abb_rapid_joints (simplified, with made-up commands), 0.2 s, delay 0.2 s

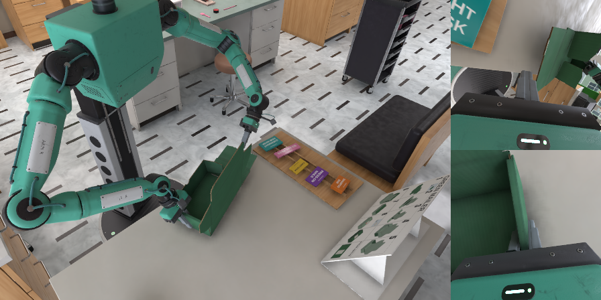R joints 39 56 -84 115 17 -56 82, 481 -239 19, 49 10 -87, -2 -99 -13, 9. L joints 31 54 -62 98 100 -49 17, 481 199 45, -1 -71 -70, -1 -70 71, 0. Torso joints 770. Base. Camera 894 -756 1014, -33 64 -69, 88 47 1
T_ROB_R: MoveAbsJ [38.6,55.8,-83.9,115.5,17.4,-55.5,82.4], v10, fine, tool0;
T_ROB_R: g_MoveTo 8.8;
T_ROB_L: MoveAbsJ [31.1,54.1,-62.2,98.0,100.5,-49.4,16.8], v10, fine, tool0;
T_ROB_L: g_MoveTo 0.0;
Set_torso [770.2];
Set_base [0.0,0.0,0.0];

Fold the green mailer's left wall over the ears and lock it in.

T_ROB_R: MoveAbsJ [37.5,55.6,-83.7,114.9,14.4,-54.7,84.0], v30, fine, tool0;
T_ROB_R: g_MoveTo 0.0;
T_ROB_L: MoveAbsJ [29.0,49.5,-62.1,93.9,105.8,-47.0,10.3], v150, fine, tool0;
T_ROB_L: g_MoveTo 0.3;
Set_torso [769.2];
Set_base [0.0,0.2,0.0];
